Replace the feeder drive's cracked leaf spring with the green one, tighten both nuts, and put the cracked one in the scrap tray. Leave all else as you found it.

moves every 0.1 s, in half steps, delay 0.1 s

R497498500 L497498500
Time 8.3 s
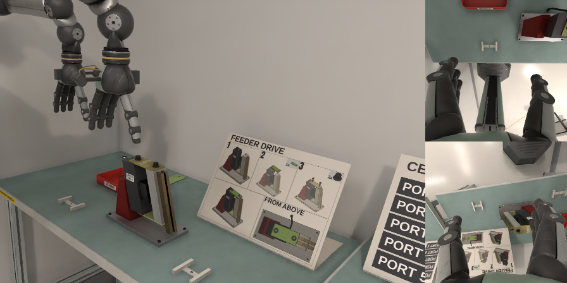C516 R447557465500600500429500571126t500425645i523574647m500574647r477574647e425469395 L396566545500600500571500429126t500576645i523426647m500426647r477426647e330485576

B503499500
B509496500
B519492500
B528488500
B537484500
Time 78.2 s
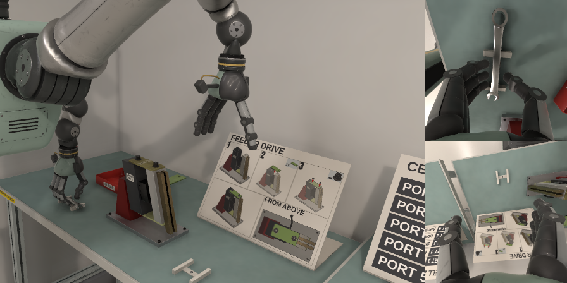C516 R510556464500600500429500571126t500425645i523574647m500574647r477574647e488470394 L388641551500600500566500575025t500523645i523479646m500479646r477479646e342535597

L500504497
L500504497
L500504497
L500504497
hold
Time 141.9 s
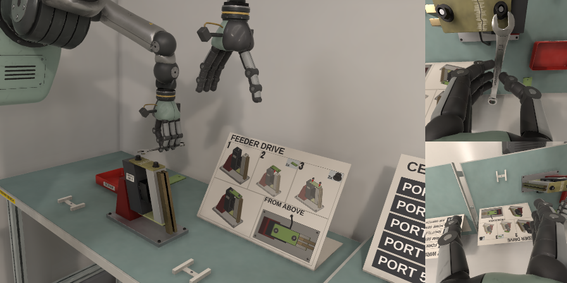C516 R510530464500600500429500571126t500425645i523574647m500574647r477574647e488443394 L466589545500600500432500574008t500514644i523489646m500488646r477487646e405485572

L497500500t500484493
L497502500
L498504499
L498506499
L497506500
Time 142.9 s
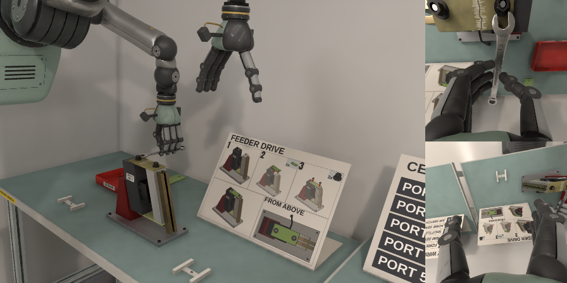C516 R510530464500600500429500571126t500425645i523574647m500574647r477574647e488443394 L467593545500600500432500574008t500514644i523489646m500488646r477487646e405488572

hold
hold
Li500513494
hold
L494498501
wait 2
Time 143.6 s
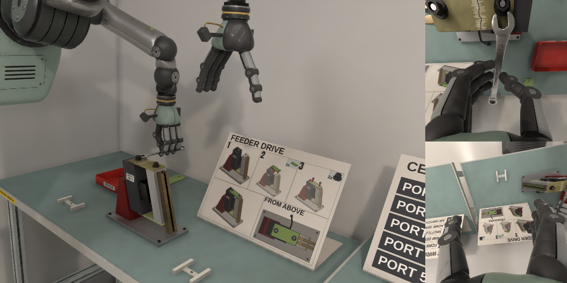C516 R510530464500600500429500571126t500425645i523574647m500574647r477574647e488443394 L467593546500600500432500574008t500514644i523490646m500488646r477487646e405488572

L496496499502502501500
hold
L496498499500500500500
L493500499
L491502498
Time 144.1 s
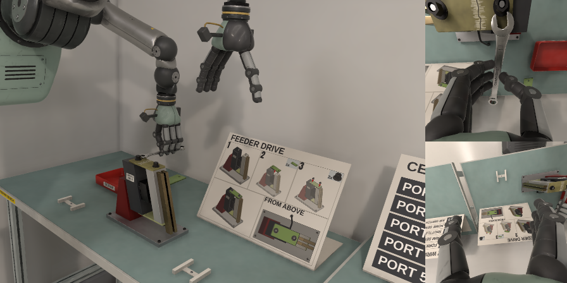C516 R510530464500600500429500571126t500425645i523574647m500574647r477574647e488443394 L467593545500600500432499574008t500514645i523489646m500488646r477488646e406488572

L491500498
Lr500508497
L491498495e504494495
L491498493
L492498491
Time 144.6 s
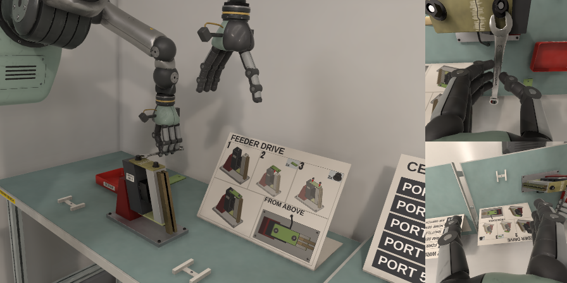C516 R510530464500600500429500571126t500425645i523574647m500574647r477574647e488443394 L466593545500600501432500573008t500514645i523489646m500488646r477488646e405487572

L496498499500500500500
hold
L494498501500502500500
L496498499
hold
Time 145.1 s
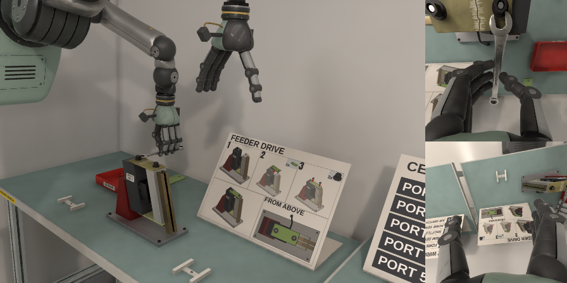C516 R510530464500600500429500571126t500425645i523574647m500574647r477574647e488443393 L466593546500600501432499574008t500514645i523489646m500488646r477488646e405487572

hold
L496498499497502498500
L496496499495502496500
L494494501495500496500
L496494502495500496500
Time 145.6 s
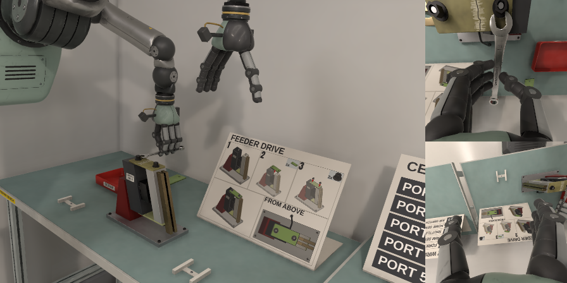C516 R510530464500600500429500571126t500425645i523574647m500574647r477574647e488443394 L466593545502600499433502574008t500514645i523489646m500488646r477488646e404487573

L496496502
L497498500498500499500
L497498500
hold
hold
L498498499
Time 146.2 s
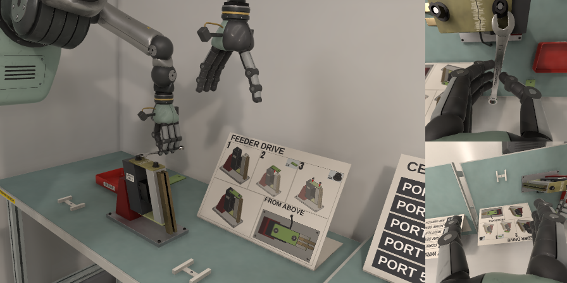C516 R510530464500600500429500571126t500425645i523574647m500574647r477574647e488443394 L466592546503600497432505574008t500514645i523490646m500488646r477488646e402487575

hold
L497498498
L497498498
L497498498
L495498496
L495496496
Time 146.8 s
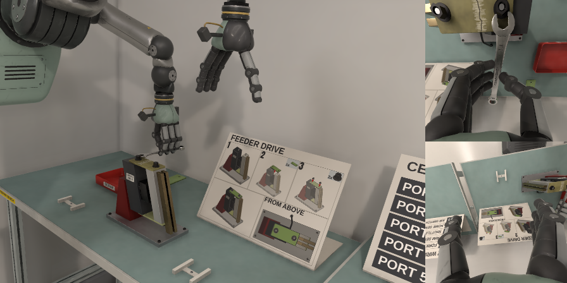C516 R510530464500600500429500571126t500425645i523574647m500574647r477574647e488443394 L466592545503600497432505574008t500514645i523490646m500488646r477488646e403487575

L492496497
hold
L494498498
L494498495
L494498495
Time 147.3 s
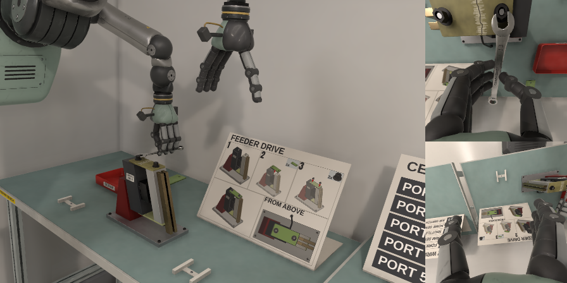C516 R510530464500600500429500571126t500425645i523574647m500574647r477574647e488443394 L465592544503600497432505574008t500514645i523489646m500488646r477488646e402487575

L494498495
L494498495
L494498495
L492498497
L494498495
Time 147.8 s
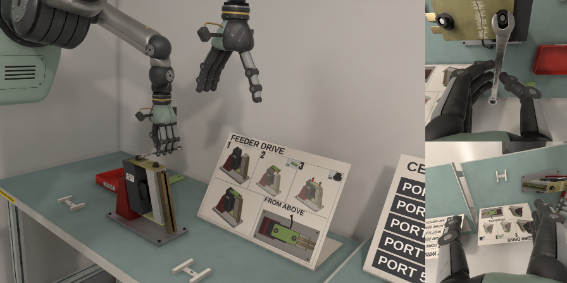C516 R510530464500600500429500571126t500425645i523574647m500574647r477574647e488443394 L464592543503600497432505574008t500514645i523489646m500488646r477488646e402487575

L494496495
hold
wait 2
L496500499
hold
L494502498
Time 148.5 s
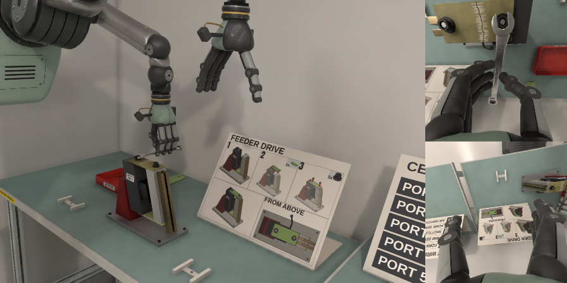C516 R510530464500600500429500571126t500425645i523574647m500574647r477574647e488443394 L464592542503600497432505574008t500514645i523489646m500488646r477488646e402487575

hold
L494500498
hold
hold
L491500498500498500500
L490500500500494500500
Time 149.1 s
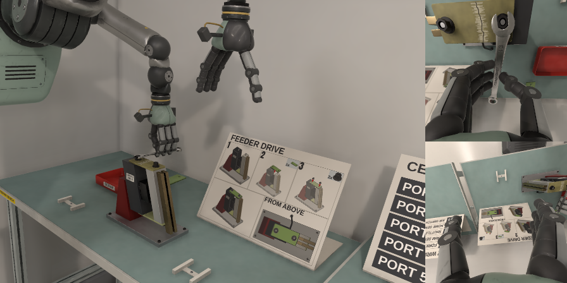C516 R510530464500600500429500571126t500425645i523574647m500574647r477574647e488443394 L464593542503600497432505573008t500514645i523490646m500488646r477488646e402488575

L489500501500492500500
L489500501500492500500
L490500500500494500500
hold
Lt500485494i500513494m500509496
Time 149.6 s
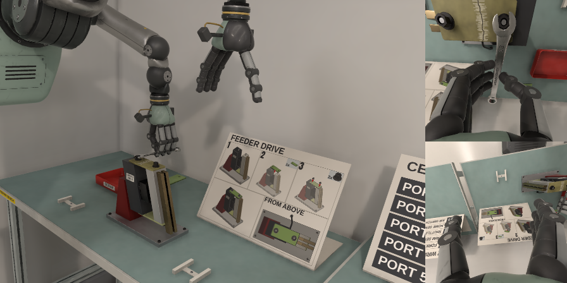C516 R510530464500600500429500571126t500425645i523574647m500574647r477574647e488443394 L463593543504600497428505569008t500514645i523490646m500488646r477487646e401488576

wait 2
L490498500500496500500
L489498501500492500500
L486498502500492500500
L486500502500492500500
hold
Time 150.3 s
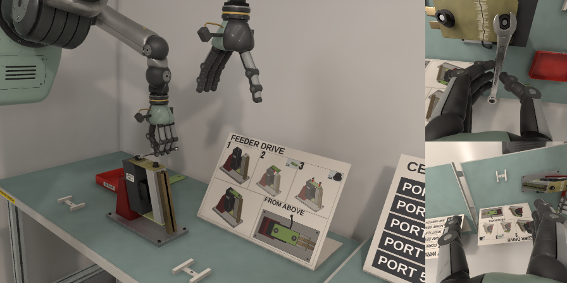C516 R510530464500600500429500571126t500425645i523574647m500574647r477574647e488443394 L463593543504600497425505565008t500514645i523490646m500488646r477487646e400489577

hold
L492498497
hold
hold
L490498500500496500500
L486498502500492500500
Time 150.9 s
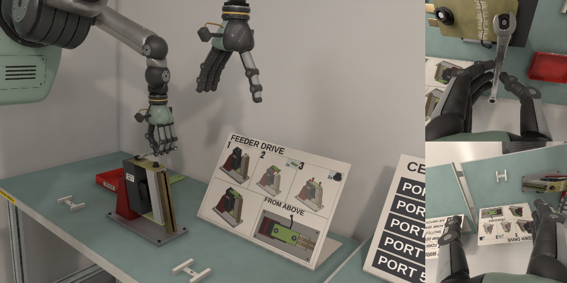C516 R510530464500600500429500571126t500425645i523574647m500574647r477574647e488443393 L462593544504600497423505563008t500514645i523490646m500488646r477487646e400489577

L486498502500492500500
L487500500499492502500
hold
hold
L492498497500500500500
